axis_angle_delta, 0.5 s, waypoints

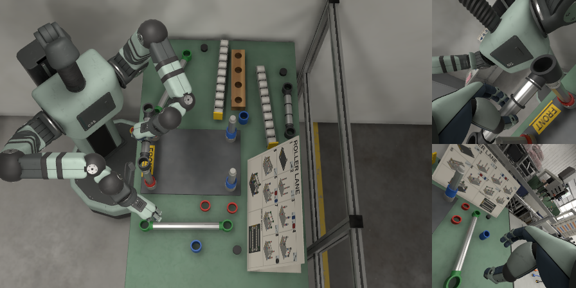R 541 -104 242, 0 0 -100, 97 26 0, 54, tips 13 6 105, 20 73 106, 5 72 106, -9 34 55. L 337 58 241, 0 1 -100, 71 71 1, 22, tips 13 -21 104, 20 -56 105, 6 -56 105, -9 -36 47. Base. Camera 914 -200 1656, -26 27 -93, 69 72 2

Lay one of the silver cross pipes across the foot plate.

right position: -0.1 0.0 0.0; thumb: 0.0 0.0 0.0; index: 0.0 0.0 0.0; middle: 0.0 0.0 0.0; ring: 0.0 0.0 -0.1
left position: 0.0 -0.3 -9.5; rotation: 0.14 0.84 0.52 1.1; gripper: 0.7; thumb: 0.2 -2.3 -0.7; index: -0.1 1.2 -0.4; middle: -0.1 1.2 -0.5; ring: 0.0 0.0 0.0
base: 0.0 0.0 0.0
